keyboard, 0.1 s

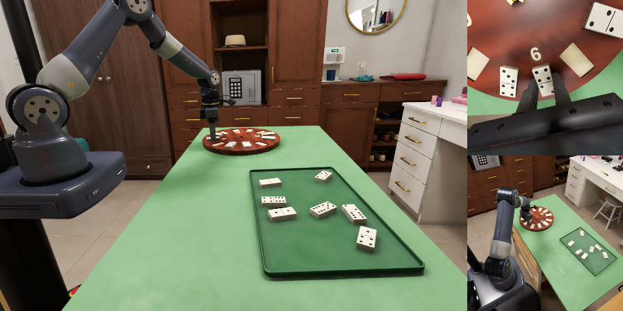R -95 279 972, 0 100 0, 15 0 -99, 26. Base. Camera 316, -1 35 94, 100 4 0

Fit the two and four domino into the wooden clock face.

> z15
